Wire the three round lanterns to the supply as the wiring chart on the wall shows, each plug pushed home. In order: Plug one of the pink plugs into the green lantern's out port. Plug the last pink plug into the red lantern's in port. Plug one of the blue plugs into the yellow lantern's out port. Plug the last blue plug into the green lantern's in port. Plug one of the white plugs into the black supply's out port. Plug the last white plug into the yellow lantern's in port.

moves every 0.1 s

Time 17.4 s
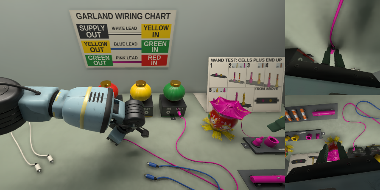C535 R594566303495597526402499481030e644540235 L467612325454587520462501408011e423539294

hold
L500500501
L498494501
L497486502
L496476503
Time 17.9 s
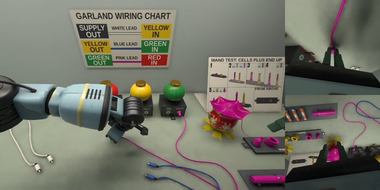C535 R594566303495597525402499481030e644540234 L467609326454587520462501408011e422537293

L495470503
L494473503
L496480502
L497490501
hold
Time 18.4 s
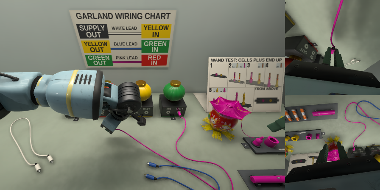C535 R594566303495597525402499481030e644540235 L464597327454587520462501408011e418531292

hold
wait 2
L498500502500504500500e499496499
L495500503500509500500
L491501505500516500500
L488502508500522500500
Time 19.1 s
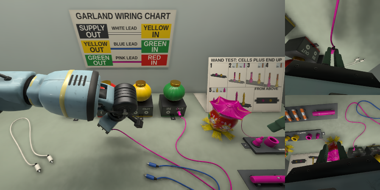C535 R594566303495597525402499481030e644540235 L462598328457587526450501414011e415530291

L486502510500527500500
L485502510500530500500
L484502510500531500500
L484502510500531500500
L485502509500531501500e466500481
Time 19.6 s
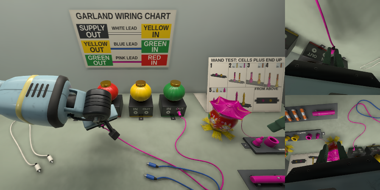C535 R594566303495597526402499481030e644540234 L455599333474587543415501448011e397530283

L486503510500530501500e469501481
L488507515500528500500e473506483
L489511520500524500500e481508488
L493513523500514500500
L497510523500505500500
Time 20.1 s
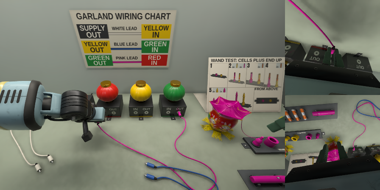C535 R594566303495597526402500481030e644541235 L448603342498586550400500496011e386533276

L500507517
L501502510
hold
hold
hold
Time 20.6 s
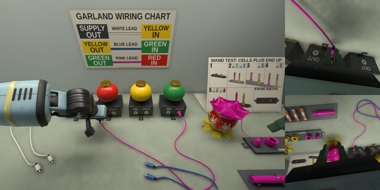C535 R594566303495597525402499481030e644541235 L448605347498587550400500497011e388534278

L500499503
L500499506
L500500506
L500500506
L501499507
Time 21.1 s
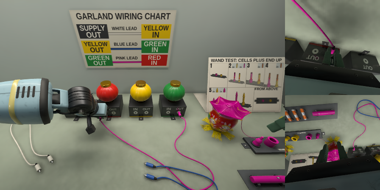C535 R594566303495597525402499481030e644541235 L448605350498587550400500497011e389534279

L501499507
L500500508
L500500508
L500500509
L500500510
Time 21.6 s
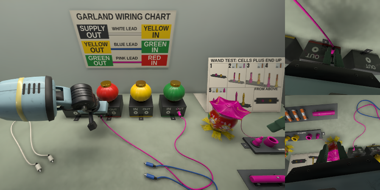C535 R594566303495597526402500481030e644541235 L448605354498587549400500497011e391535281

L500500509
hold
L499500502
L499500498
L500500497
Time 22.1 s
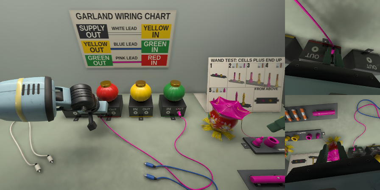C535 R594566303495597525402499481030e644540234 L447605353498586550400500497011e391535280

hold
hold
hold
hold
L500500497499500500519
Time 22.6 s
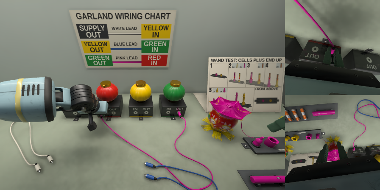C535 R594566303495597525402499481030e644540234 L448605354498586551400500497011e390535280

hold
hold
hold
hold
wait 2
L500494498
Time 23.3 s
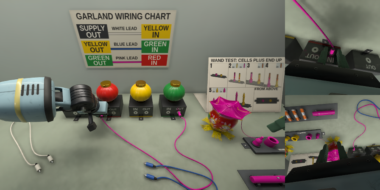C535 R594566303495597525402499481030e644541235 L448605353498587550400500497030e390535280

L500487495
L503477488500499500500
L508472481500495500500e500483496
L521478474500487500500e515480505
L534489469500479500500
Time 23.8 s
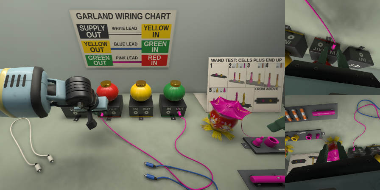C535 R594566303495597525402500481030e644541235 L452594345494587550401500488030e392528279

L542496466500475500500
L544500464500473500500
L543502463499472500500
L542502463499473500500
L542503463500474500500e559500513
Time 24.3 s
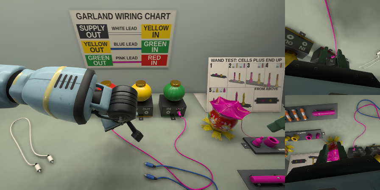C535 R594566303495597525402500481030e644540235 L473593328473587542416500446030e418525290

L543504463500474500500e559502509
L542506462500474500500
L541508462500475500500e556503500
L537509464500476500500e553498495
L533508468500479500500e543502494
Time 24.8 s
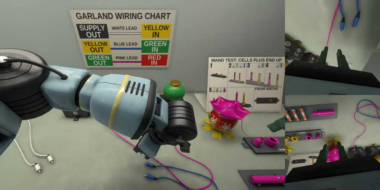C535 R594566303495597525402500481030e644540235 L498597305455586523454500411030e449526292

L524506476500485500500
L515504485500491499500
L507501493500495499500
R500500500 L502500498
hold
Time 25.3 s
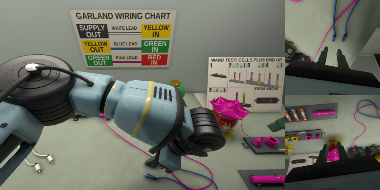C535 R594565303495597525402499481030e644540235 L505598298452587515470500405030e458528291

hold
L500506500
L500512499
L499518499
L500521500500500500500
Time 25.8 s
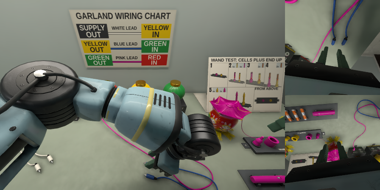C535 R594566303495597525402499481030e644540234 L505604298452587515470500405030e458530291

L500521500
L501518499
L501513499
L501510500
L501505500
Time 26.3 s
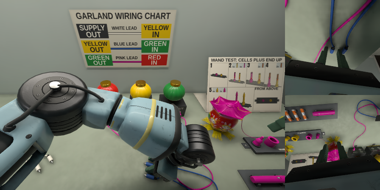C535 R594566303495597525402499481030e644540234 L505612298452586515470500405029e460536292

hold
L500501500500500500470
hold
hold
hold
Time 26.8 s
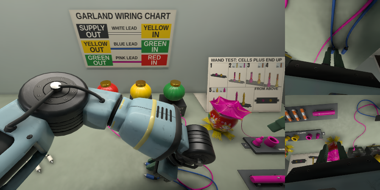C535 R594566303495597526402499481030e644540235 L506612298452586515470500405011e460536292

L499500500
L499494501
L499486503
L499475505
L499470506
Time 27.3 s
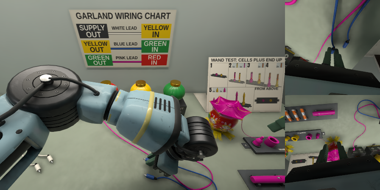C535 R594566303495597525402499481030e644540234 L505606299452587515470500405011e459532291

L500473506
L500481505
L500490503
hold
hold
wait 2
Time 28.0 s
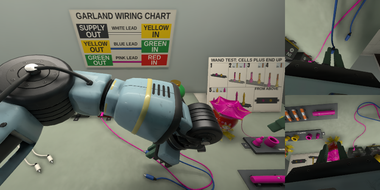C535 R594566303495597525402499481030e644540234 L505597301452586515470500405011e457528291

L500501505500504500500
L499501511500510500500
L499501520500518500500
L499501527500525500500
L500502532500530500500e485495502
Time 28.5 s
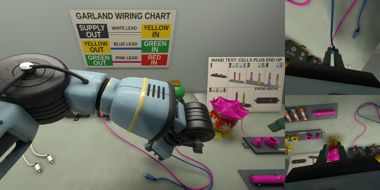C535 R594566303495597525402499481030e644540234 L505598307456586524452500412011e455527291

L500502534500532499500e481493502
L500502535500532499500
L500502535500532500500
L500502534501533500500
L500503533501533500500
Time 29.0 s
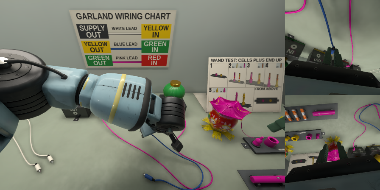C535 R594566303495597525402499481030e644541234 L505599328480586546408500461011e443526293

L500507536500530500500
L499510539500526500500
L499512534500516499500
L499512527
L500507518
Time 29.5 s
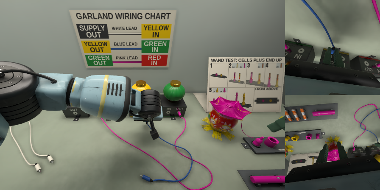C535 R594566303495597525402499481030e644541234 L504605346499587550400501497011e436532294

L501502511
hold
hold
hold
hold
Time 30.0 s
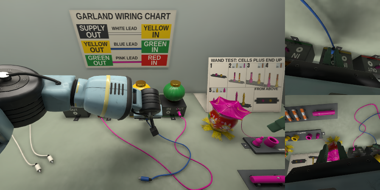C535 R594566303495597525402499481030e644541234 L504605349499587550400501497011e436533294

L499500503
L499499506500500501500
L500499507
L500499507
L500500507
